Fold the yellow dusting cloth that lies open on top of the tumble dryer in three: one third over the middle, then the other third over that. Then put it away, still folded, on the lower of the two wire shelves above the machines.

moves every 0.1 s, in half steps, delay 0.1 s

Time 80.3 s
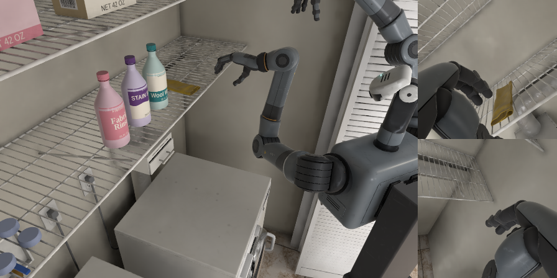C536 R588568535500600500462500593096t517487622i529606624m506607625r482607621e654584481 L519617508448582523575557468060t516491623i527415625m506415625r484415621e556678482

hold
hold
L496500500
hold
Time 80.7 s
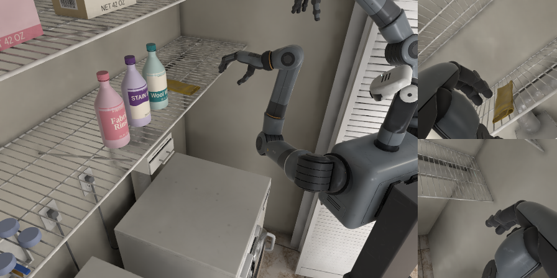C536 R588568535500600500462500593096t517487622i529606624m506607625r482607621e654584481 L521616507448583522576556468060t516491623i527415625m506415625r484415621e559676484

hold
hold
hold
hold
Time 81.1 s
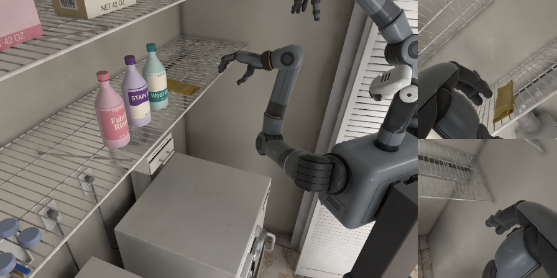C536 R588568535500600500462500593096t517487622i529606624m506607625r482607621e654584481 L521616507448583522576556468060t516491623i527415625m506415625r484415621e559676484

hold
hold
hold
hold
hold
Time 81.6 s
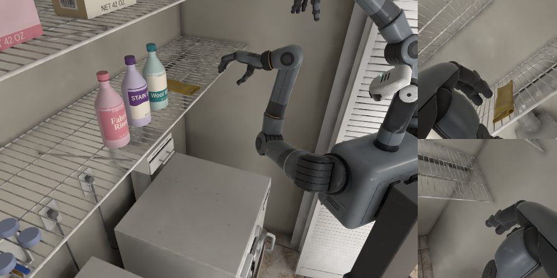C536 R588568535500600500462500593096t517487622i529606624m506607625r482607621e654584481 L521616507448583522576556468060t516491623i527415625m506415625r484415621e559676484

hold
hold
hold
hold
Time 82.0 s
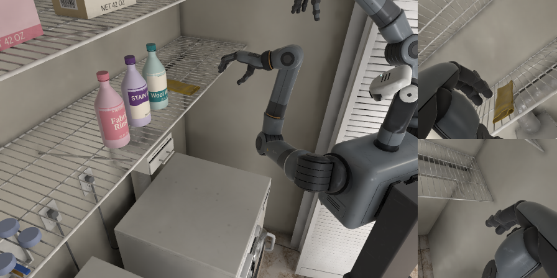C536 R588568535500600500462500593096t517487622i529606624m506607625r482607621e654584481 L521616507448583522576556468060t516491623i527415625m506415625r484415621e559676484

done
